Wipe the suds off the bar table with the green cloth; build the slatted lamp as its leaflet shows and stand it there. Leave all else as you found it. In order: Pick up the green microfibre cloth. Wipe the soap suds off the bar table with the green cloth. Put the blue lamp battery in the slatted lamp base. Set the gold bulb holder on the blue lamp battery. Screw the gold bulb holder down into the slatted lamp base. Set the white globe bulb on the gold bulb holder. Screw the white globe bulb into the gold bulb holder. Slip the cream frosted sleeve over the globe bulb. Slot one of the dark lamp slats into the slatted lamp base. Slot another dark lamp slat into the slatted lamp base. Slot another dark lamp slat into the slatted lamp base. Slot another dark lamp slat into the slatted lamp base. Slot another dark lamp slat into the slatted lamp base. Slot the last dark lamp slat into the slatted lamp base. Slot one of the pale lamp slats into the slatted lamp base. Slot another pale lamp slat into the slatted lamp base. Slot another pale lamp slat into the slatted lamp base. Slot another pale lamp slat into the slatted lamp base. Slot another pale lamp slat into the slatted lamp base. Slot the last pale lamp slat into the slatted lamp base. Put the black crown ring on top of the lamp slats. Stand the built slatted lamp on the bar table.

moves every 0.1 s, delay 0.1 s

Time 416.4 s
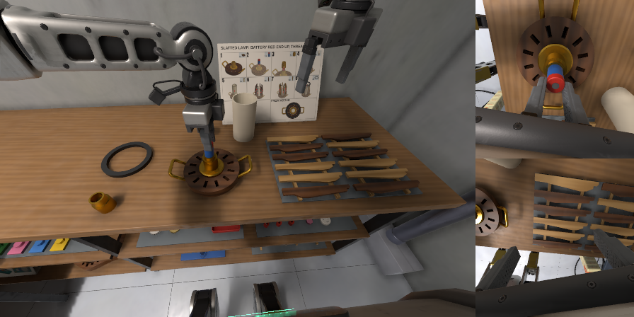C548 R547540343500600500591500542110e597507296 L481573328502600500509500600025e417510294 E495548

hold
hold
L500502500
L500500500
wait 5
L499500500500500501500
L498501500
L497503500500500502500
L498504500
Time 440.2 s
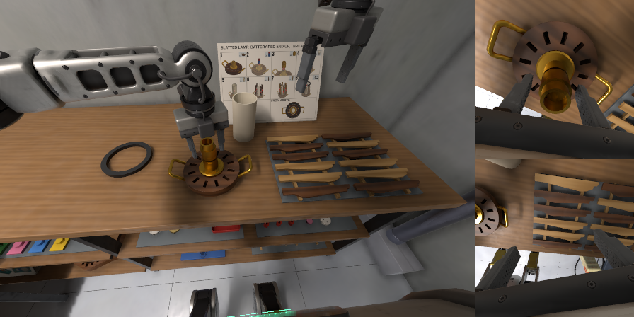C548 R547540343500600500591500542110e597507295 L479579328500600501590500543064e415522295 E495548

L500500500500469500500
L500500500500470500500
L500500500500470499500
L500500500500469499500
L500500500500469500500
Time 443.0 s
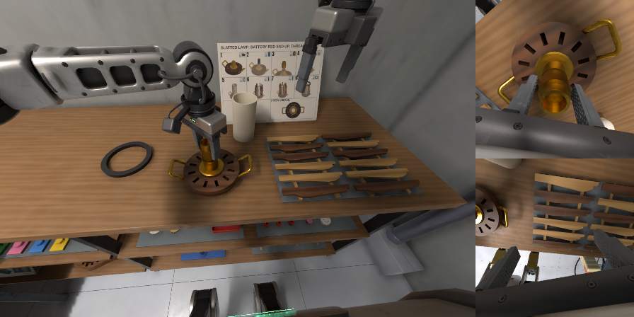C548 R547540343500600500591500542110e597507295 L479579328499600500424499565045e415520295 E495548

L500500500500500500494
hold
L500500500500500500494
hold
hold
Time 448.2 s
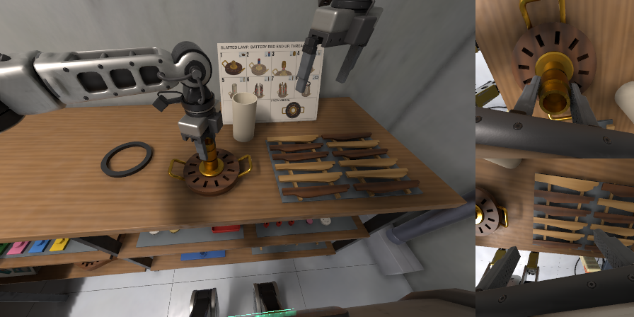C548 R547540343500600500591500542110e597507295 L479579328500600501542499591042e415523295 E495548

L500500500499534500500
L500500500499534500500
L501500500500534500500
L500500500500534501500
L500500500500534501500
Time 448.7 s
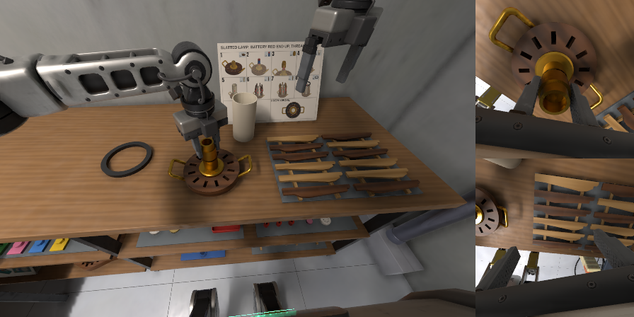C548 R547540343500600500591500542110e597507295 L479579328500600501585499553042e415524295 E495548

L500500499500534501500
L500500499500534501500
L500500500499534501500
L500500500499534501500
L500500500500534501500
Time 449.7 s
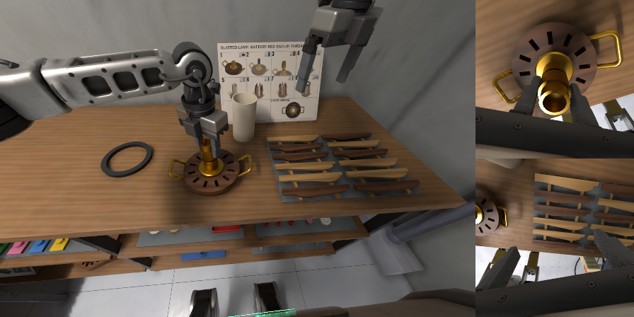C548 R547540343500600500591500542110e597507296 L480579328501600500586499449042e415526295 E495548

hold
hold
hold
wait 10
L500500500500495500500
L500500500500483500500
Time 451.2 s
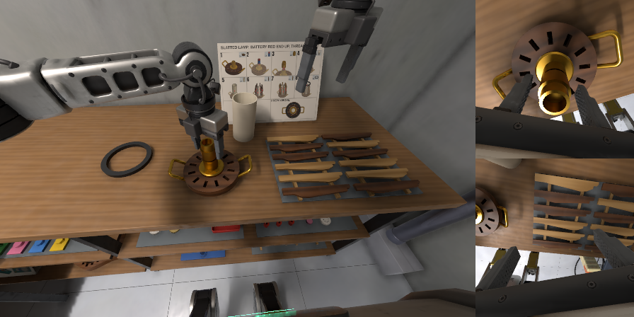C548 R547540343500600500591500542110e597507295 L480579328501600500587499450064e415525295 E495548

L500500500500473500500
L500500499500470500500
L500500499500470500500
L499500500500469500500
L499500500500469500500
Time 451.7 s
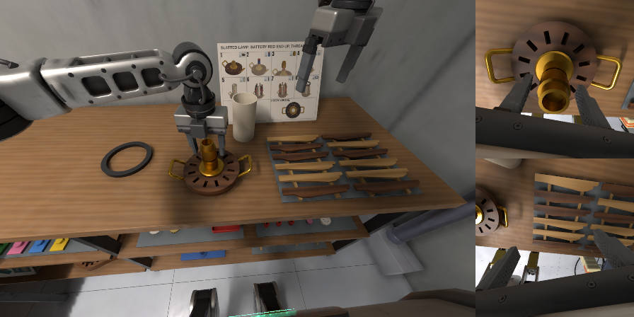C548 R547540343500600500591500542110e597507296 L480579328501600500600499504064e415525295 E495548

L500500500500469500500
L500500500501469500500
L500500500501470500500
L500500500500470500500
L500500500500469500500
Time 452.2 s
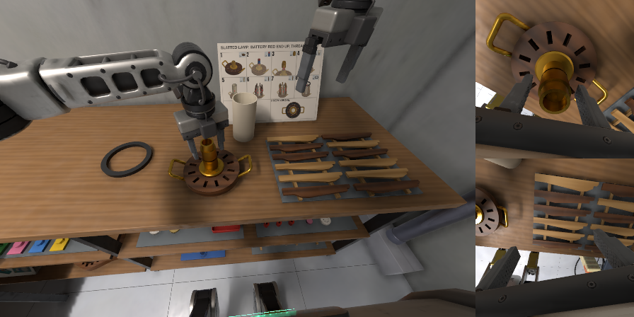C548 R547540343500600500591500542110e597507296 L480580328500600501581499558064e415525295 E495548

L500500500500469500500
L500500500500469499500
L500500500500469499500
L500500500500470500500
L500500499500470500500
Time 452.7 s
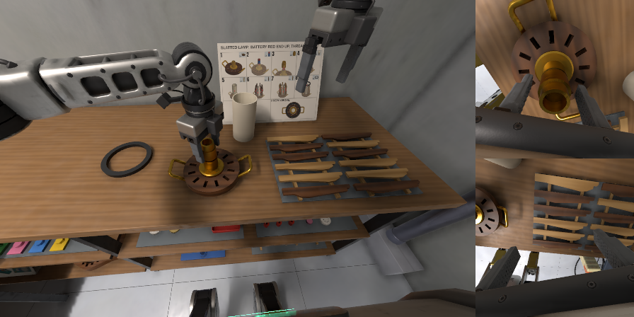C548 R547540343500600500591500542110e597507295 L479580328500600501541499591064e415525295 E495548

L500500500500469500500
L500500500500469500500
L500500500500469500500
L500500500500470500500
L500500500500470500500
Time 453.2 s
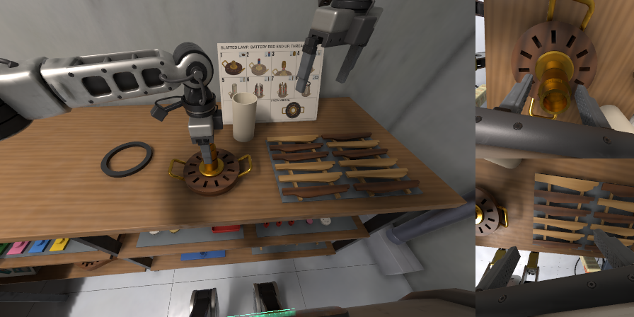C548 R547540343500600500591500542110e597507295 L479580328499600501479499598064e415525295 E495548

L500500500501469500500
L500500500501469500500
L500500500500469500500
L500500500500469500500
L500500500500470500500
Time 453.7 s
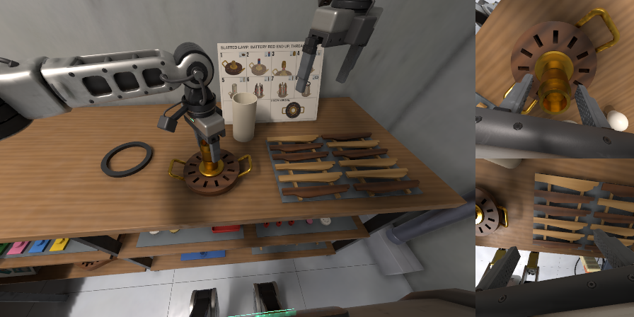C548 R547540343500600500591500542110e597507295 L479580328499600501432498574064e415525295 E495548

L500499500500475500500
L500499500500486500500
hold
hold
hold
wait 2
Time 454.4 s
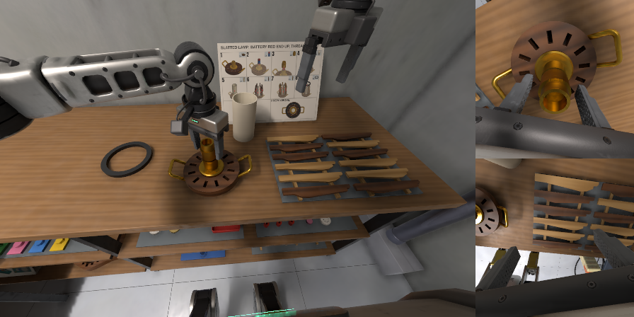C548 R547540343500600500591500542110e597507295 L479579328498600500414498551064e415525296 E495548

hold
L500501500500500500494
hold
L500500500500500500494
hold
L500500500500500500494
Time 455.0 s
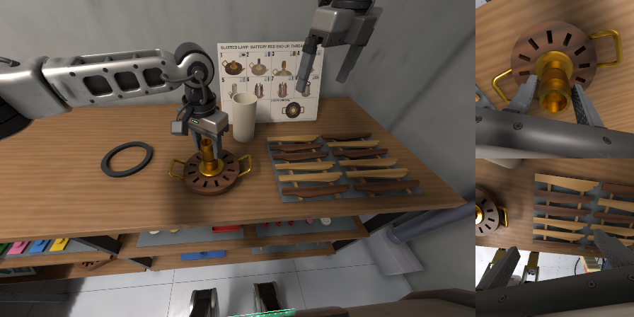C548 R547540343500600500591500542110e597507295 L479579328498600500414498551052e415525296 E495548

hold
L500500500500500500494
hold
L500500500500500500494
hold
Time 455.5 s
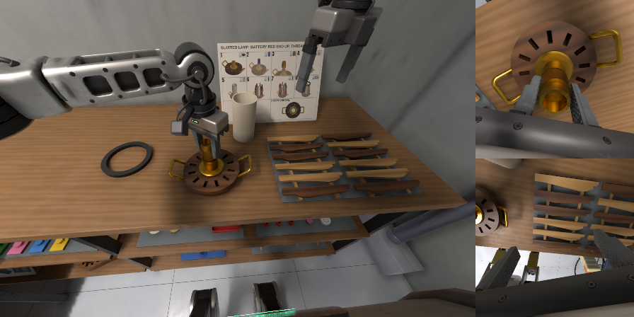C548 R547540343500600500591500542110e597507295 L479580328498600500414498551042e415525296 E495548

L500500500500500500494
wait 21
L500500500500506500500
L500500500500521500500
L500500500500534500500
L500500500500539500500
L500500500500540500500
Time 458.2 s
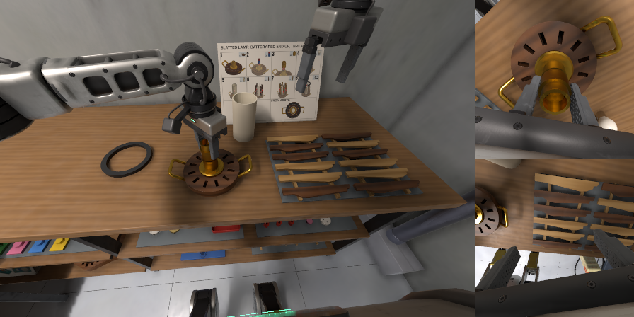C548 R547540343500600500591500542110e597507295 L479580328499600501432498573042e415525295 E495548

L500500500500540500500
L500500500500540500500
L500500500500540500500
L500500500499540500500
L500500500499539501500
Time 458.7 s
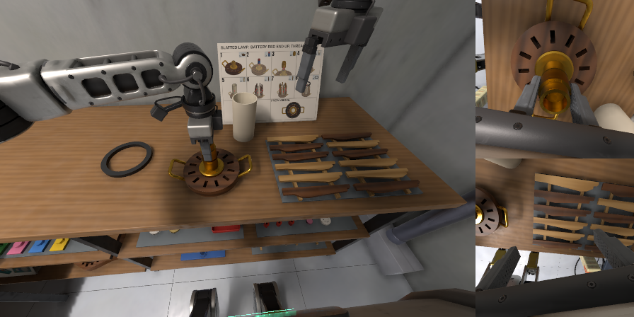C548 R547540343500600500591500542110e597507295 L479580328500600502507498600042e415526295 E495548

L500500500500539501500
L500500500500540500500
L500500500500540500500
L500500500500540500500
L500500500500540500500
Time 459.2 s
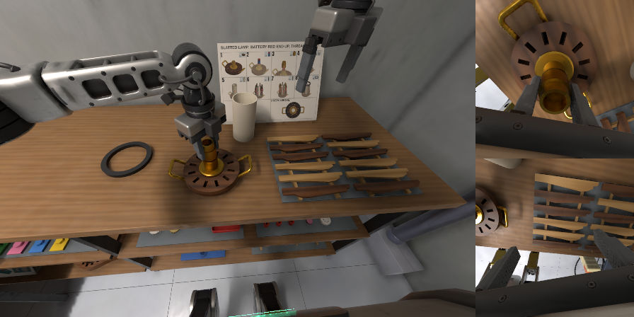C548 R547540343500600500591500542110e597507295 L480580328500600501573499568042e414527295 E495548

L500500500500540500500
L500500500500539500500
L500500500500539501500
L500500500500540501500
L500500500500540501500
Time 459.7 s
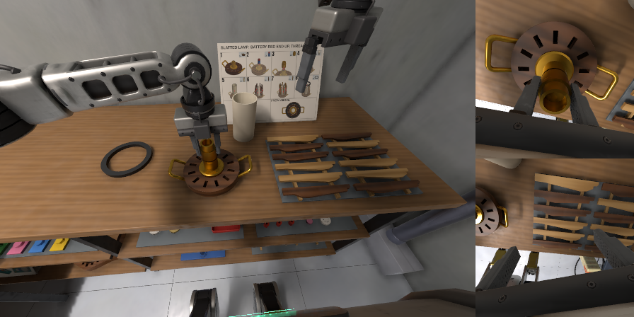C548 R547540343500600500591500542110e597507295 L480580328501600501600499508042e414527295 E495548

L500500500500540501500
L500500500500534501500
L500500500500518501500
hold
hold
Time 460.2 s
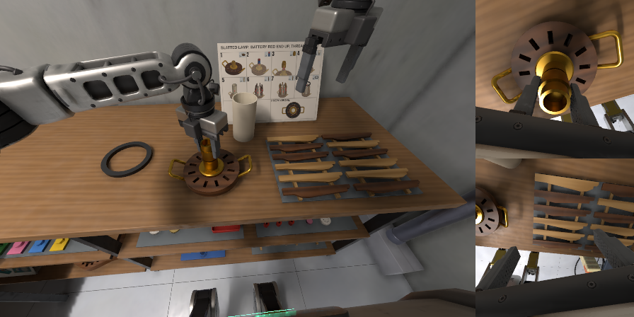C548 R547540343500600500591500542110e597507295 L480580328501600500586499449042e415528295 E495548

L500500500500500500522
hold
hold
hold
hold
hold
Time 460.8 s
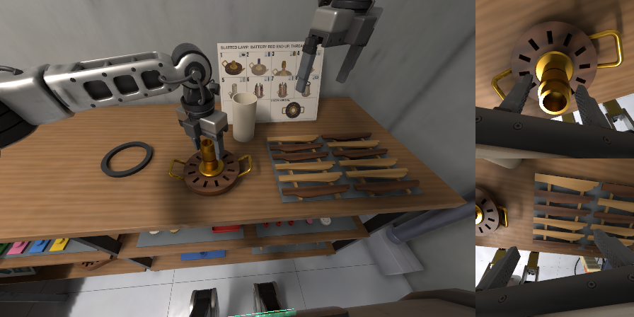C548 R547540343500600500591500542110e597507295 L480580328501600500586499449064e415528295 E495548

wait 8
L500500500500495500500
L500500500500483500500
L500500500500474500500
L500500500500470500500
L500500500500469500500
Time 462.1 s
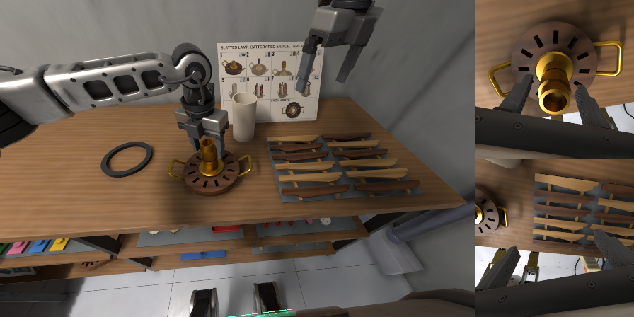C548 R547540343500600500591500542110e597507295 L480580328501600501597499475064e415528295 E495548

L500500500500469500500
L500500500500469500500
L500500500500469500500
L500500500500470500500
L500500500501470500500
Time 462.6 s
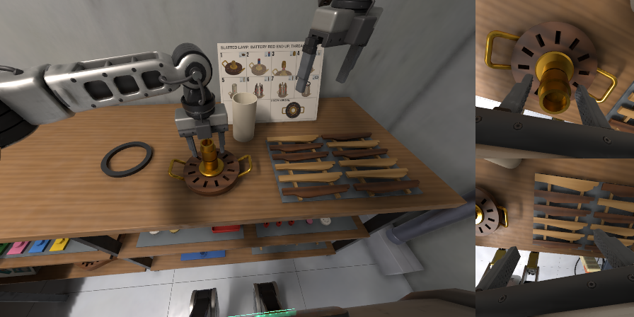C548 R547540343500600500591500542110e597507295 L480580328500600501596499528064e415528295 E495548

L500500500501469500500
L500500500500469500500
L500500500500469500500
L500500500500469499500
L500500499500470499500
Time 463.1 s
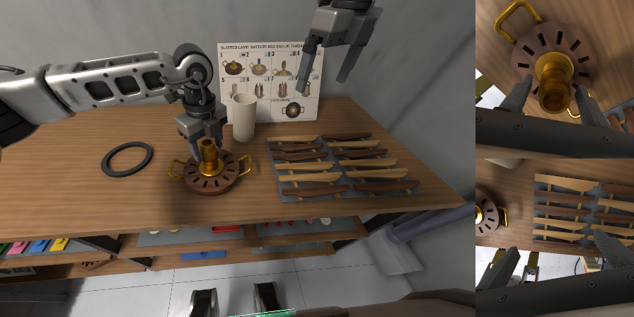C548 R547540343500600500591500542110e597507295 L480580328499600502565499576064e415528295 E495548

L500500500500470500500
L500500500500469500500
L500500500500469500500
L500500500500469500500
L500500500500470500500
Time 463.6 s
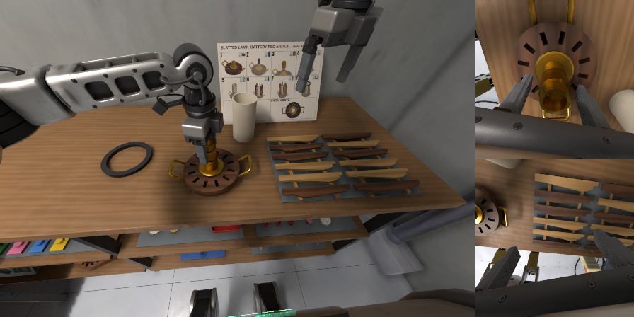C548 R547540343500600500591500542110e597507295 L479580328499600501513499599064e415528295 E495548

L500500500500470500500
L500500500500469500500
L500500500501469500500
L500500500501469500500
L500500500500469500500
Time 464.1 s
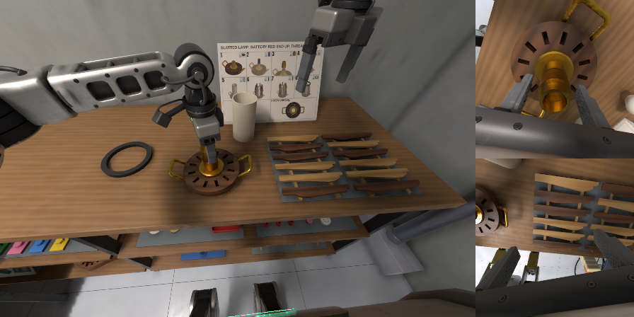C548 R547540343500600500591500542110e597507295 L479580328499600501456498590064e415528296 E495548

L500500500500470500500
L500500500500470500500
L500500500500474500500
L500500500500486500500
L500500500500496500500
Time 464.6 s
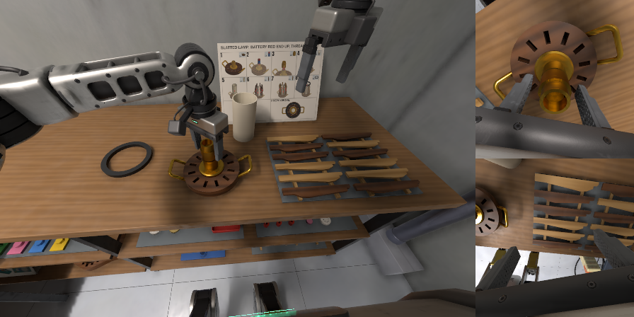C548 R547540343500600500591500542110e597507295 L479580328498600500414498551064e416528296 E495548

hold
hold
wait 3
L499500500500500500494
hold
L500500500500500500494
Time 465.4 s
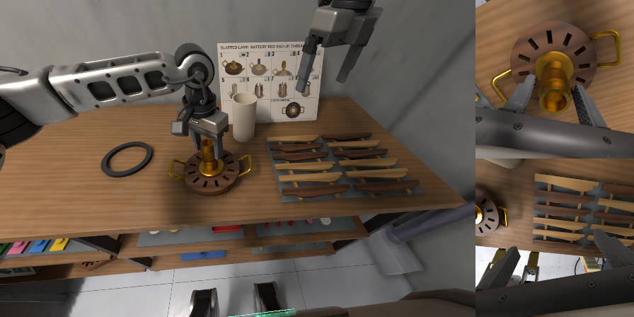C548 R547540343500600500591500542110e597507295 L479580328498600500414498550058e415528296 E495548

hold
L500500500500500500494
L500500500
L500500500500500500494
hold
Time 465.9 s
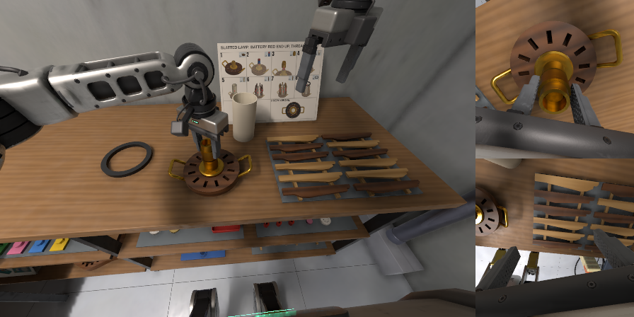C548 R547540343500600500591500542110e597507296 L479580328498600500414498551042e415528296 E495548

L500500500500500500494
hold
L500500500500500500494
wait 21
L500500500500506500500
L500500500500522500500
L500500500500535500500
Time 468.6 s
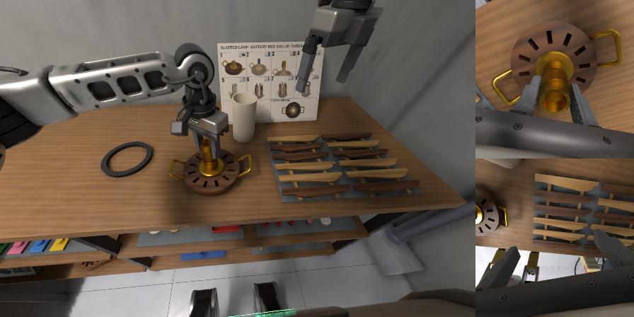C548 R547540343500600500591500542110e597507295 L479580328498600500418499557042e415528296 E495548

L500500500500539500500
L500500500500539500500
L500500500500539500500
L500500500500540500500
L500500500500540500500
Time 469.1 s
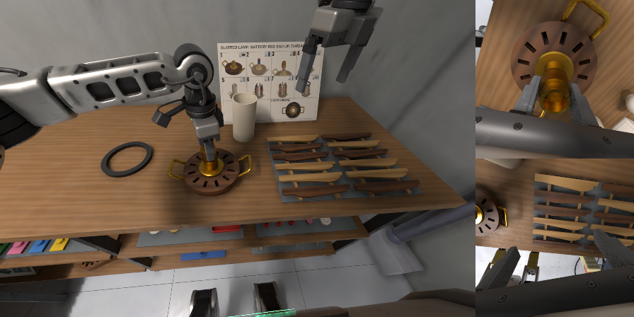C548 R547540343500600500591500542110e597507295 L479580328499600501470499595042e415529295 E495548

L500500500500540501500
L500500500500540501500
L500500500500540500500
L500500500500540500500
L500500500500539500500
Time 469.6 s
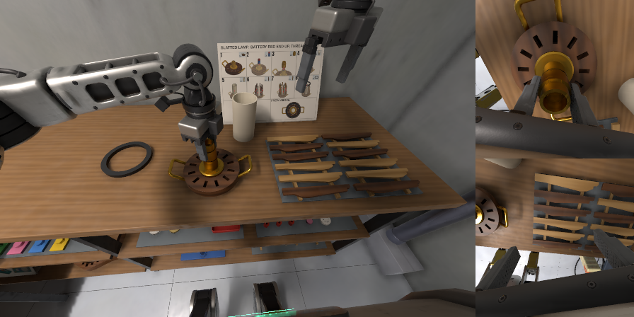C548 R547540343500600500591500542110e597507295 L479580328500600502550499587042e415529295 E495548

L500500500500539500500
L500500500500540500500
L500500500500540500500
L500500500500540501500
L500500500500540501500
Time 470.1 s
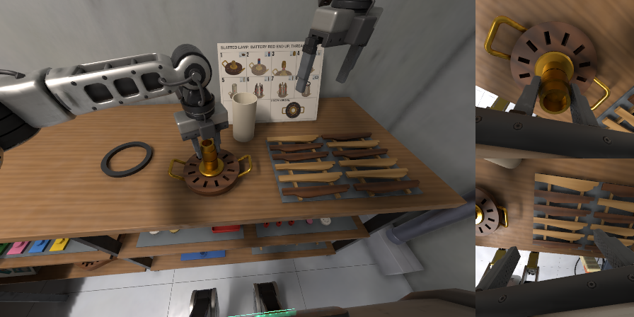C548 R547540343500600500591500542110e597507295 L480580328501600502595499530042e414529295 E495548

L500500500500540501500
L500500500499539501500
L500500500499539501500
L500500500500534500500
L500500500500519500500
